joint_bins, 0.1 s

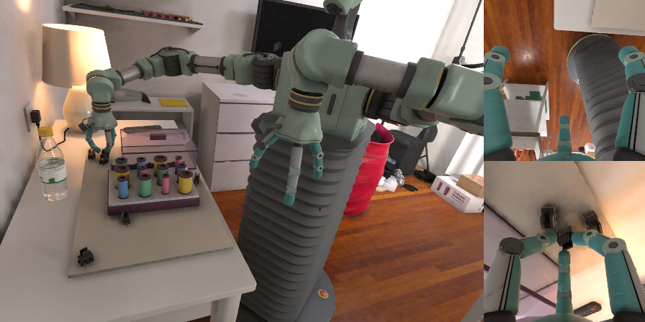R joints 69 79 -84 73 -116 88 -110, 405 -627 48, 0 0 -100, -20 -98 0, 24, tips 0 -20 146, 17 10 146, -17 10 146. L joints 106 28 -90 108 -112 113 -47, 443 93 268, 0 0 -100, 0 -100 0, 142, tips 0 82 147, 71 -41 147, -71 -41 147. Torso joints 330. Base. Camera 950 280 553, -77 -46 -45, -56 81 14

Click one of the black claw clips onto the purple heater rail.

128 128 128 128 128 128 128 30 128 135 128 124 126 128 131 127 129 128 128 128 128 128 128 128 255 128 128 128 128 128 128 128 128 128 128 128 128 128
